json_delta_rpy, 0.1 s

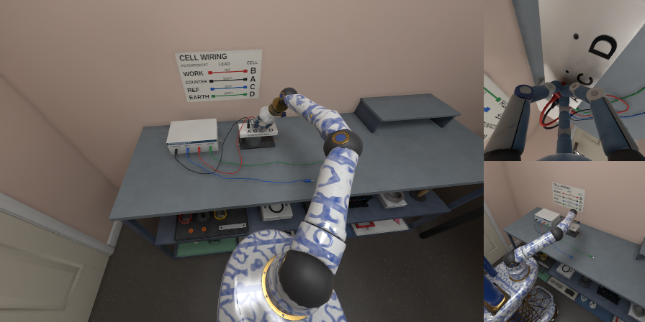R 742 -12 131, 37 40 -84, -91 33 -25, 2, tips 0 -14 145, 1 0 140, -11 6 146. Base. Camera 13 142 727, 64 -7 -77, -11 -99 0

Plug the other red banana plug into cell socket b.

{"arm": {"grip": 0.07}}
